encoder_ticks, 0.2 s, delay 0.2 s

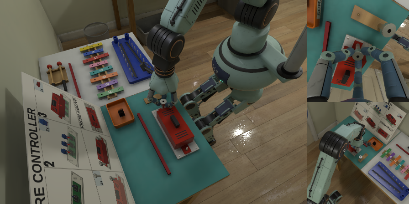R joints -23 19 106 -5 45 -153, 411 179 867, 0 0 -100, -100 1 0, 19, tips 0 -17 146, 15 8 146, -15 10 147. Torso joints 184. Camera 573 555 1420, -19 -56 -81, -94 33 -1
1789,2266,3260,1986,2557,309,19,0,-17,146,15,8,146,-15,10,147,184

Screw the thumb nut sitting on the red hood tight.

1789,2265,3259,1981,2559,746,4,0,-3,140,-3,-2,136,4,-2,135,185
